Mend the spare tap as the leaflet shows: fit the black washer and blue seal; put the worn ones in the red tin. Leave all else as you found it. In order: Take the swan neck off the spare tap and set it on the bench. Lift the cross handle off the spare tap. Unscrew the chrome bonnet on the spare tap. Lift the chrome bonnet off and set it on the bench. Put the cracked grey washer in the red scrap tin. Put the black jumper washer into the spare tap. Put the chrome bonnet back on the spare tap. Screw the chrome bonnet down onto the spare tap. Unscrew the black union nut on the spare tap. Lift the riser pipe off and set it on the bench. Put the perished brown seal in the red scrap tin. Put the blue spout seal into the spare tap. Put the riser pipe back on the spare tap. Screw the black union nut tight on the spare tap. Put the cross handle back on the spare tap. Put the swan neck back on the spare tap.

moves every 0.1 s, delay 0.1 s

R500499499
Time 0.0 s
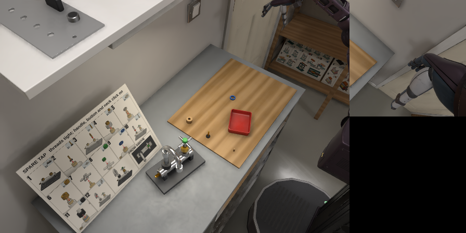C552 R604685528501600500421501561080t513490603i518589604m503589605r489590602l476588586e672673483

R500498498
R500494498e501495500
R500488498e501489501
R500483499e501483501
R500479499e500480500
R500474499e498478499
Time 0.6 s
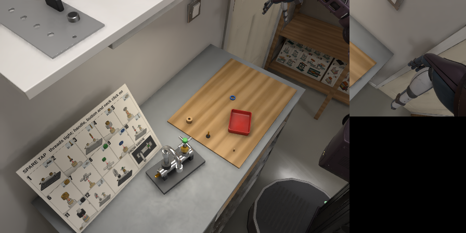C552 R604680528501600500421501561080t513490603i518589604m503589605r489590602l476588586e672669483

R500473498e497477499
R500474498e498477499
R500477498e500478500
R500478499e500479500
R500478499e500479500
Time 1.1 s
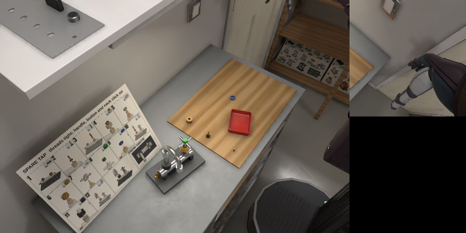C552 R604667528501600499421501561080t513490603i518589604m503589605r489590602l476588586e671656482

R500479499e501479501
R500479498e501479501
R500478498e500479500
R500478498e500480500
R500479499e500480500
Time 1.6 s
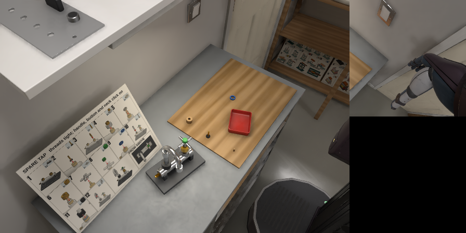C552 R604656528501600500421501561080t513490603i518589604m503589605r489590602l476588586e671645482

R500480499e501481501
R500478498e500480501
R500479498e501480501
R500479498e501479501
R500479499e500479501
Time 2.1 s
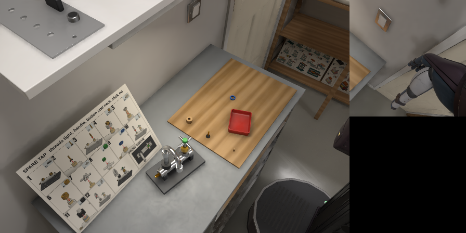C552 R604644528501600500421501561080t513490603i518589604m503589605r489590602l476588586e671634482

R500478499e500479500
R499479498e501480500
R499482498e503481502
R500487498e505485503
Re504492502
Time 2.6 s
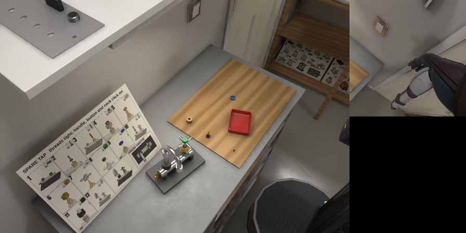C552 R604634528501600500421501561080t513490603i518589604m503589605r489590602l476588586e671623483

hold
hold
R500498498
hold
hold
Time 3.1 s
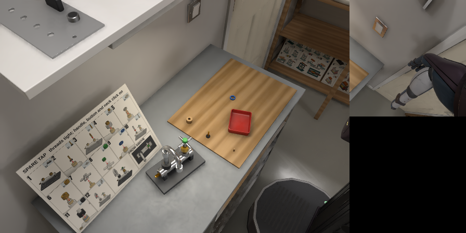C552 R604633528501600500421501561080t513490603i518589604m503589605r489590602l476588586e672621483

R497505490500497500500
R493515477500493500500
R488521465500488500500
R483523457500485500500
R479523453500484500500
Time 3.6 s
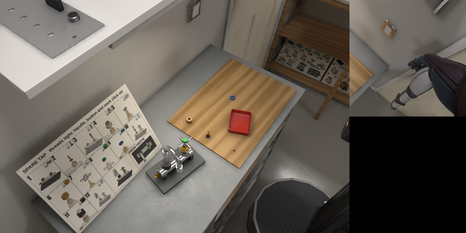C552 R601638520501600500415501553080t513490603i518589604m503589605r489590602l476588586e677623485

R477522451500483500500e501503502
R477521451499483500500e497502501
R479522451499483500500e494503502
R480523452499483500500e491504503
R479524452499482500500e487504502
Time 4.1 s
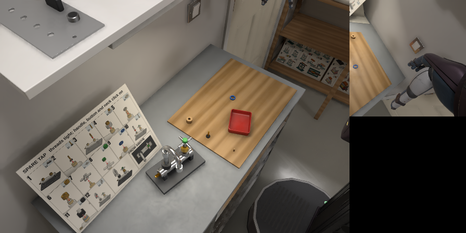C552 R590650495501600501403501525080t513490603i518589604m503589605r489590602l476588586e677625486

R480521456500483501500e485504501
R482517461500486501500e485503500
R488511473499490500500
R495504488
hold
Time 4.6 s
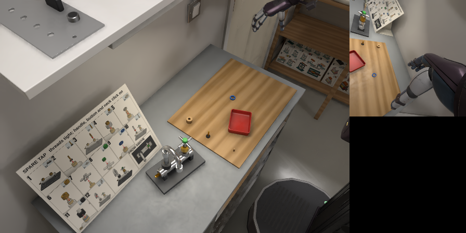C552 R581660475501600501400501499080t513490603i518589604m503589605r489590602l476588586e670626486

R501500499
hold
B500502500
B501509500
B501518500
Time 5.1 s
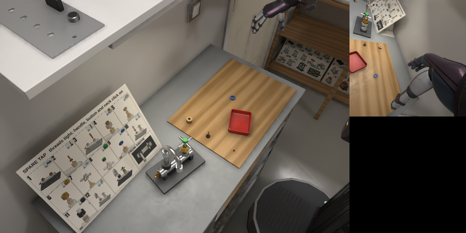C552 R581661474501600500400501498080t513490603i518589604m503589605r489590602l476588586e669626486

B501527499
R497499495 B502536499
B503544499
B503550499
B503556498
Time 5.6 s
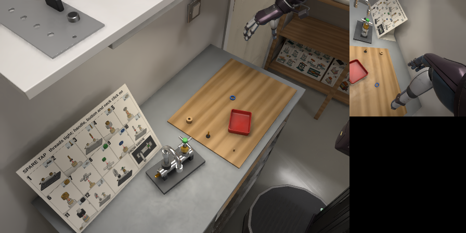C552 R570660462501600500400501498080t513490603i518589604m503589605r489590602l476588586e659626474

B504561498
B504564499
B504567499
B504569498
B504570498
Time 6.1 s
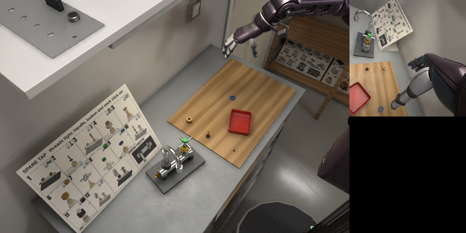C552 R549661437501600500400501498080t513490603i518589604m503589605r489590602l476588586e637626449

B504569498
B504567498
B503562499
B503558499
B503552499
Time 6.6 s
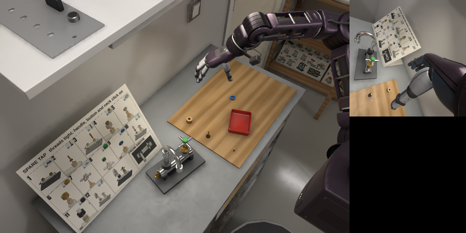C552 R525661410501600500400501499080t513490603i518589604m503589605r489590602l476588586e614626421

B503546499
B503539499
B502531499
B501522499
B501514500
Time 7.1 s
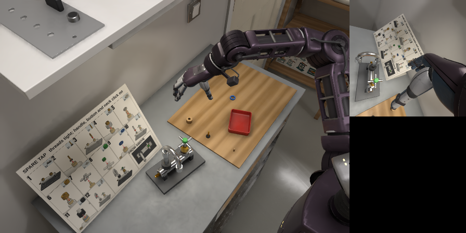C552 R509661392501600500400501500080t513490603i518589604m503589605r489590602l476588586e599626403

hold
hold
hold
hold
hold
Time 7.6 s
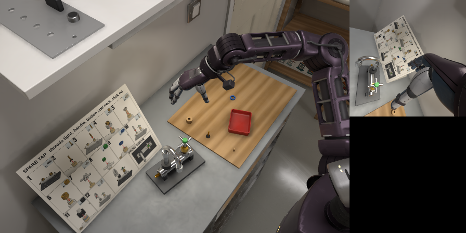C552 R507661390501600500400501500080t513490603i518589604m503589605r489590602l476588586e596626401

hold
hold
Ri501500500r500491501l500498501
Rm501500500r500464495l502480506
Ri502500500m502500500r502447473l505455497
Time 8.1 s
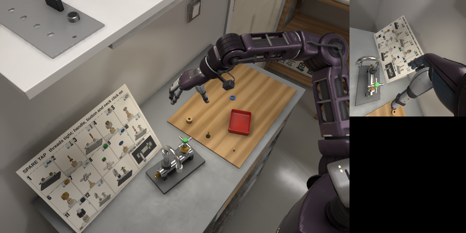C552 R507661390501600500400501500080t513490603i518589604m503589605r489583603l477586587e596626401

Rr502458456l506449473
Rr502481463l503469461
Rl501491472
Rl500500487
Rt500501500i500499500m500499500r500501496l501500495
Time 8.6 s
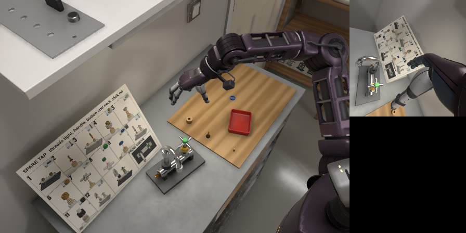C552 R507661390501600500400501500080t513489603i520589604m505589605r491533559l482532555e596626401

R496503492500498500500t500512501i500485501m500488500r500501497
R491509481500495500500t500512501
R485516470500492500500t500514501i500488500m500488500
R481520463500489500500t500513500i500489500m500488500
R480521459501486500500t500513500i500488500m500488500e475502495
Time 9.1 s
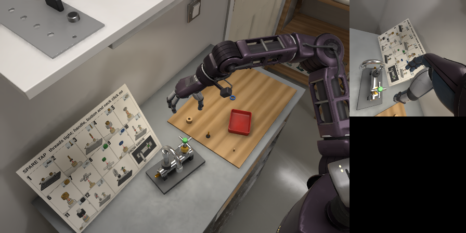C552 R504664383501600500400501493061t513502605i520574605m505577605r492534556l482532550e592627400

R481522459500485500500t500512500i500489500m500488500e473503494
R484522464500486500500t500504500i500495500m500495500
R488522472500488501500t500503500i500497500m500495500
R493516483500492501500t500500499m500499500
R497507492t501510498i500494499m500494499r500500499l500501499
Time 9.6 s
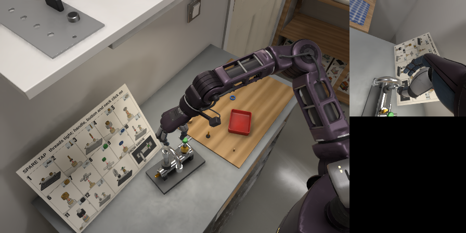C552 R495676364501600501405501469034t513516605i520561605m505563605r492534556l482532550e579629398

Rt500501500i500499500m500499500r501500500
Rt500509499i500496499m500495499r500500499l500500499
Rt499498501i500503500m500501500r500500501l500500501
hold
hold
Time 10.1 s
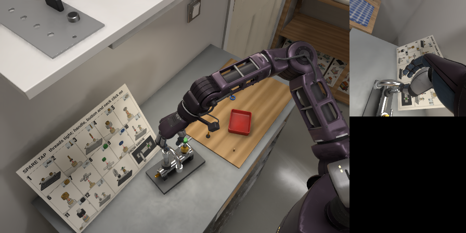C552 R494678363500600501406501466022t513523604i520557605m505558605r492534555l482533549e577630398

R500499498t500498500
Rr500500499
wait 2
R499512498
R499524498
R500527498
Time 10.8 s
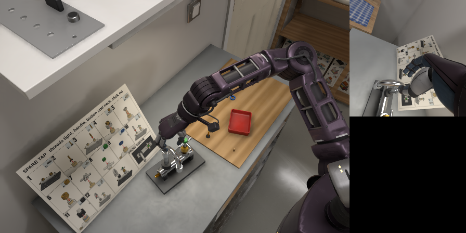C552 R494680363500600501406501466029t512519604i520560605m505560605r492534555l482533550e577631398

R500522499
R500512499
hold
hold
hold
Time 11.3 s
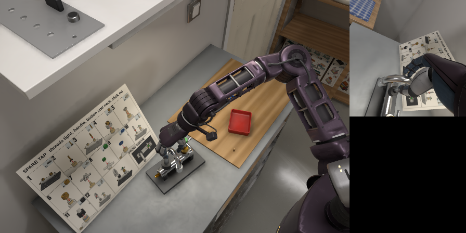C552 R494689363500600501406501466029t512519604i520560605m505560605r492534555l482533550e576634399

R501501499t500505500i500496500m500496500
hold
R501501499i500496500m500496500
Rt500504500i500496500m500496500
Ri500496500m500496500
Rt500504500i500496500m500501500
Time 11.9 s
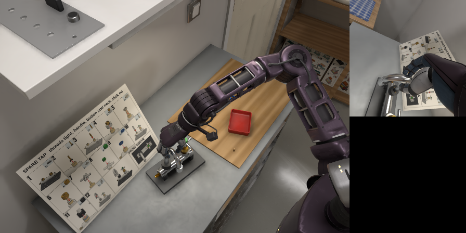C552 R494689363500600501406501466019t513524604i520555605m505556605r492534555l482533550e576635400

Rt500504500i500496500m500501500
Rt500504500i500496500
Rt500504500i500496500
R500499498t500499500i500496500
R500497498t501506498i499498499m500497499l500500499
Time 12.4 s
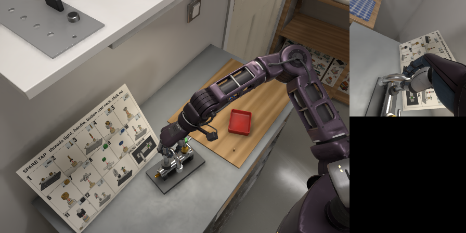C552 R494689363500600501406501466012t513528605i520550605m505556605r492534555l482533550e576635400

R500495498t502518493i498492497m500491497r500500498l500500498
R500492498t504529486i497487494m499486494
R500488498t505530484i498485493m499485493r500500497l501500498e502494497
R501483498500500500500t505528486i498484493l501501498e502493497
R501486497t503514493i497486494r500500498e501494497
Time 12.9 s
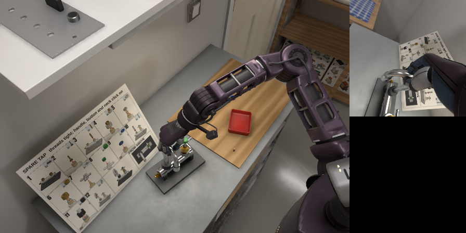C552 R494687363500600501406501466000t513541600i519546604m505546602r492534553l482533548e576633399

R500491498t503514493i496486494m500493497r500500498l500500498
Ri497485493r500500498l500500498
Rm500494498r500500498
R500499499t503516492r500500498l500500498
R499499501i499484493r500501498
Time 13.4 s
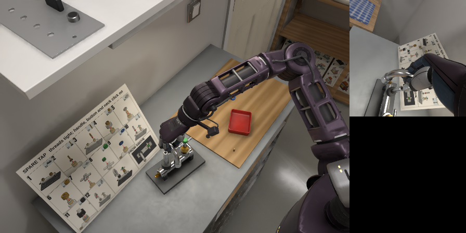C552 R494683363501600500406501466000t512541600i518546604m505545602r492534550l482534545e577632398

R498499513500505500500m499494497l500501498
R496499528500510501500
R495503540500514501500i500483492r499501499
R494509546500516501500
R494515547500517501500
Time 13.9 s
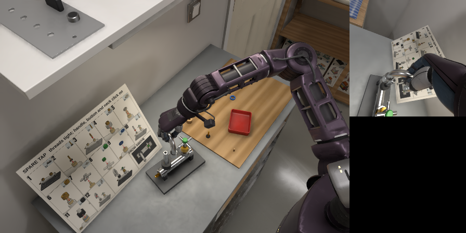C552 R493683374500600500402500478000t511540601i517545604m504544602r492535548l482535543e579633400

R495519547500516502500t504518491m500494496r500501499e504508506
R496523544500516502500
R495528542500515501500
R493532538500515501500t504517491
R491534535500514501500m501494497
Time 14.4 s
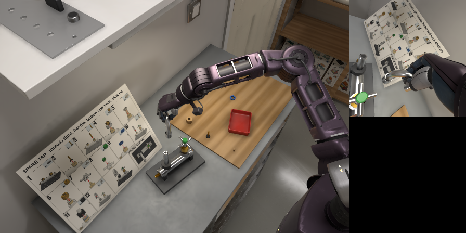C552 R490694399498600499400498507000t511540601i518545604m504544601r491536547l482535543e580639404

R489535532501513501500
R487536531501513501500e484528502
R483536531500513502500t503517492m500493496
R481535530500512502500i498484492m499492495
R482531525500510501500m499494497
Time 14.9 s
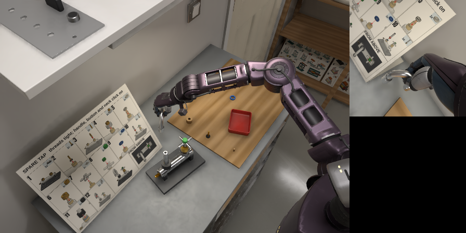C552 R483714418496600499405497531000t512540601i518545604m505544602r491536547l482535543e572652405

R486525518500508501500t503518491
R493513509
Rm500493496
hold
Rt503517492
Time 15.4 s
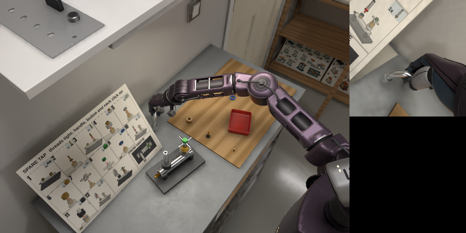C552 R478725427495600499409496542000t512540602i519544604m504544602r491536547l482535543e565662402

R499499498
hold
R500501499499500498500
R501505500497500496500
R501508500496500495500m500492495
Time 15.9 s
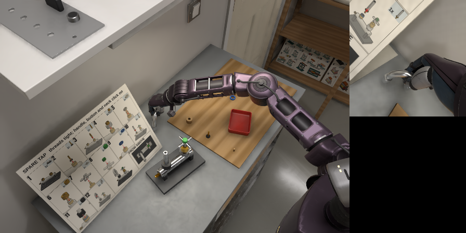C552 R478725426496600498409497542000t512540602i519544604m504543602r491536547l482535543e564663402

R500509498
R500506498
hold
hold
hold
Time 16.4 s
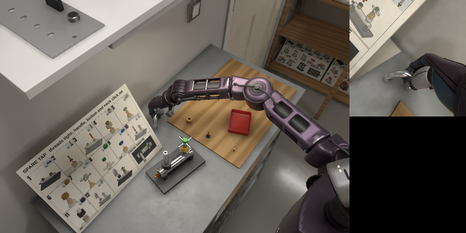C552 R478728427501600495409503542000t512540602i519544604m503543601r491536547l482535543e562666401

R500500498t502513494i498488494m501494496
R500501498t501504498i499496498m500498499
Rt500499500i499502500m500501500
Rt499497500i498504501m499503500
R500500499t499495500i500505500m499505500
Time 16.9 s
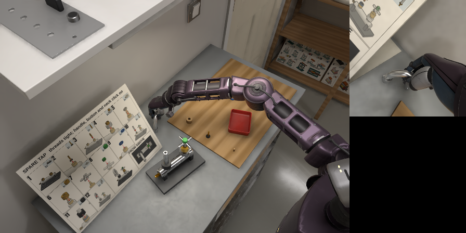C552 R478729426501600495409503542000t512539602i520546604m504544602r491536547l482535543e562667401

R500498499t500483502i500513501m500515502r500499503l500499503
R500488499t500483502m501513503
R501477499t501487502r500499505l500498505
R503472494500499500500i500503500m502503501l500500503
R506471487500497500500t500497500m501501501l500500502
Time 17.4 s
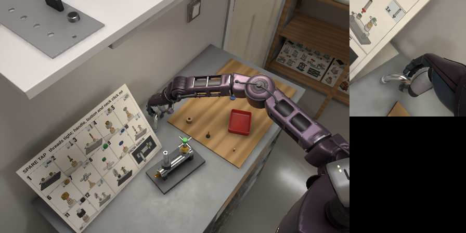C552 R478723427500600495409503542025t512521604i520559605m504559604r492535551l482533547e563664401

R512471475501495500500t500498500m501501501r500500502l501500501
R520472464501493500500l501500501e526465507
R525475458501491500500r500500502
R526476457501490500500l500500501
R525477458501490500500
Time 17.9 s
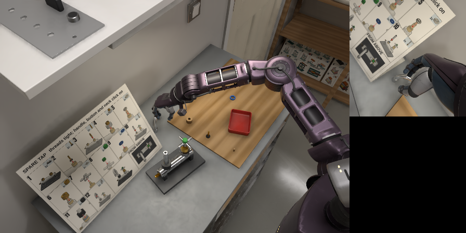C552 R487709411500600497405501531028t512519604i520560605m505560605r492534554l482534549e574649404

R526477458501490499500r500499501
R527477457501490499500e523478499
R526479458501490500500e521480498
R523485463501491499500
R518491470501493499500
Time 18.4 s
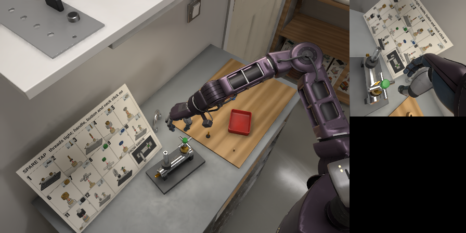C552 R501697390500600500401500513028t512519604i520560605m505560605r492534555l482533549e586637405

R510496482
hold
hold
R500500499500499500500
hold
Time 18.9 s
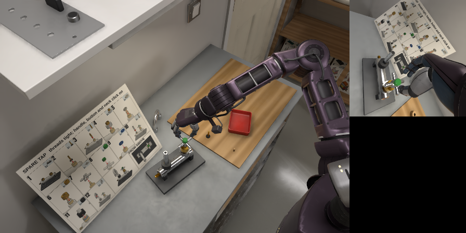C552 R504696384501600501400501509028t512519604i520560605m505560605r492534555l482533549e590635404

hold
Ri500501500
Rt500497501i499505501m500497498
Rt500488502i498514502m499486489
Rt500478500i496522500m499478473
Rt500476498i495523498m500482465
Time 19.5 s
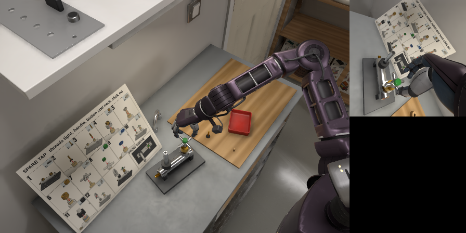C552 R505696384500600501400500508036t512511606i519570607m505550598r492534555l482533549e590635404

Rt501482497i495515497m501492471
Rm501498487
Rm500499495
Rm500500497
Rt500509501i500495501
R499502498t500517501i500488501
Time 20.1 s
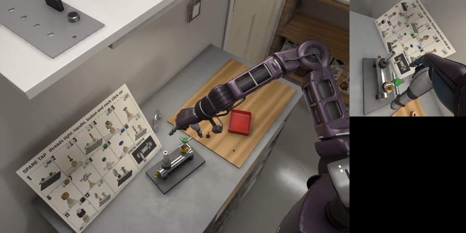C552 R505696384500600501400500508060t513489603i513589604m505536564r492534555l482533549e590635404

R499505498i500488501
R499507498t500512500i500487500
R499508497t500513500i500487500
R500511497t500508500i500487500
R500514497t500505500i500495500
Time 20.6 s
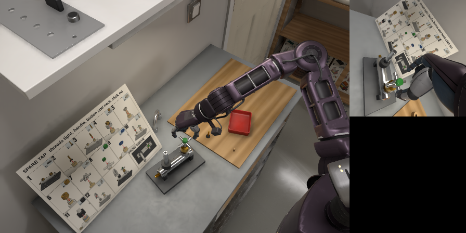C552 R504699384500600501400500508030t513510604i513570605m505537562r492534555l482533549e589636405

R500517498i500496500
R500518498t500502500
R500512498i500497500
Rt501512498i501487498m500500498r500500499l500500499
Rt500505499i500495499m500500501r500501500l500499500
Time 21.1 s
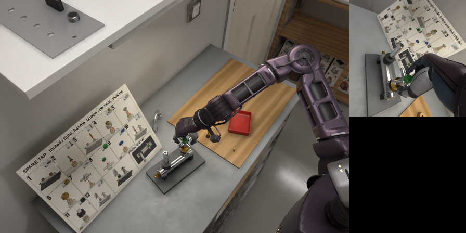C552 R504707383501600501400501508021t513516604i513562605m505537562r492534555l482533549e587640406

Rt499499500i499503500m500500501r500500501
Rt499495501i499507501r500500501
Rl501500501
Ri500501500
R500500499t500506500i500495500
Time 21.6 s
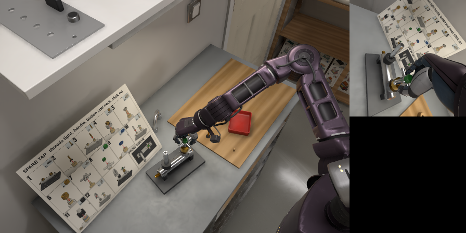C552 R504707383500600501400500508019t512517604i513562605m505537563r492534556l482532550e586640406

R500501500500500499500t500506500
R501502500
Rt500504500i500495500
Rt500504500i500495500
R500500499t500504500i500495500
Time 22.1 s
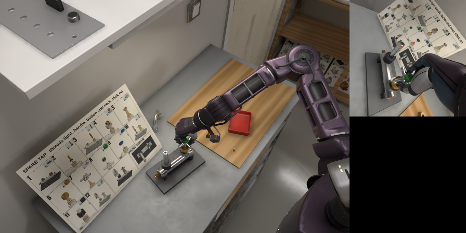C552 R504707384501600501400501508009t513524604i513556605m505537562r492534556l482533550e586640406

Rt500501499i500498499
Rt501506498i501494498m500500499r500500499l500500499
Rt501510497i502490497m500500497r500500497l500500498
R500496499e501495498
R500491498i501490497m500500497l501500498
R500486498m500500497r500500498l501500498
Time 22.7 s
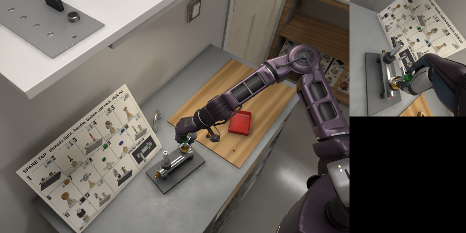C552 R504707384501600500400501508007t513525604i513554605m505537560r492534553l482533548e586640406

R501484498r500500498
R501483498m500500497r500500498l500500498
R500483498
R500482498t501510497m500500498r500500498l500500498
R500483498m500500498r500500498
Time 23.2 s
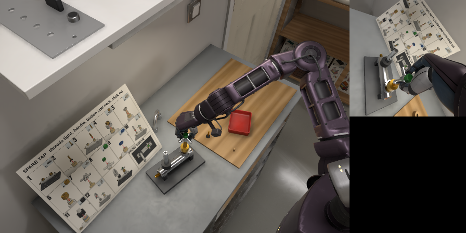C552 R505699384501600501400501508007t513525604i513553605m505537556r492534551l482533546e588636405

R500490499
R500496499
Rm500501498r500501499l500501499
hold
hold
hold
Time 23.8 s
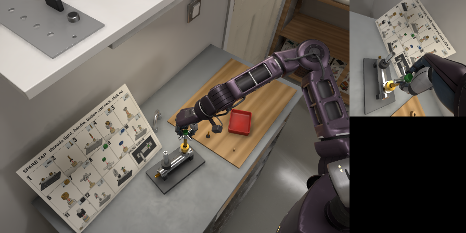C552 R505695384501600500400501508007t513525604i513554605m505538553r492534549l482533544e589634404

R494496483r499501499l500501499
R488495467e480487488
R483499455e470486483
R481507451e464491481
R482517450r500501499e460499480
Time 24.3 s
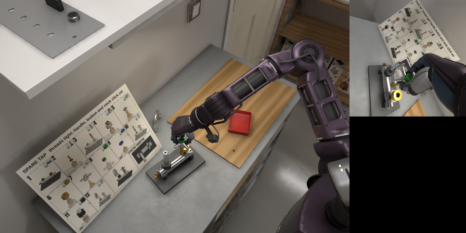C552 R499695370502600501400501508007t513525604i513554605m505538552r491535548l482535543e577630397

R483525452499500501500e458506480
R483530455
R483532457
R480532459
R478531460
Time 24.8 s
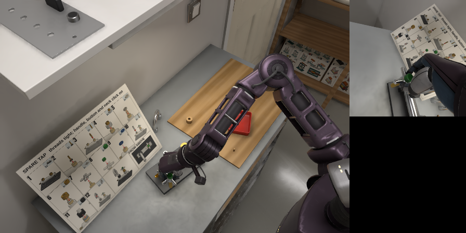C552 R491708348501600500400501508007t513525604i513554605m505538552r491536547l482535543e559634388

R480529467
R486524476
R493514487
hold
hold
